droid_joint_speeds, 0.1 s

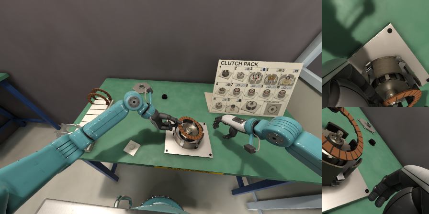R joints 22 61 -31 122 49 -52 15, 445 -246 67, 10 6 -99, 85 52 12, 40, tips 15 19 124, 23 74 125, 7 74 125. L joints 43 22 -46 101 76 -76 147, 432 -40 118, 0 -99 -12, 16 -12 98, 0, tips 15 -39 124, 16 -53 125, 6 -45 62. Torso joints 341. Base. Camera 136 8 546, 67 7 -74, 10 -100 0

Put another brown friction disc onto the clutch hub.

[0.00, 0.00, 0.00, 0.00, 0.00, 0.00, 0.00, 0.58, 0.000, 0.000, 0.000, 0.000, 0.000, 0.000, 0.000, 0.000, 0.000, 0.00, 0.00, 0.00, 0.00, 0.00, 0.00, 0.00, 1.00, 0.000, 0.000, 0.000, 0.000, 0.000, 0.000, 0.000, 0.000, 0.000, 0.000, 0.000, 0.000, 0.00]
